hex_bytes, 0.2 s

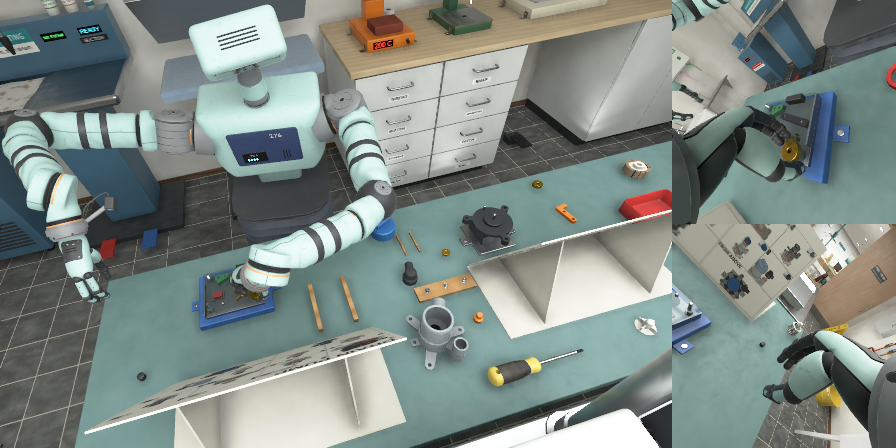R -520 585 400, 0 100 0, 25 0 -97, 35, tips 12 16 105, 18 63 105, 3 63 106. L -238 680 427, 1 100 0, 89 0 -45, 35, tips 13 -15 104, 18 -63 105, 3 -63 105. Base. Camera 738, -6 74 67, 100 8 0

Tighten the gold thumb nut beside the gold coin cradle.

80080080080080080090B8008008008008008008008008007F48047FD7FC8003428FB800800800800800800800800800800800800
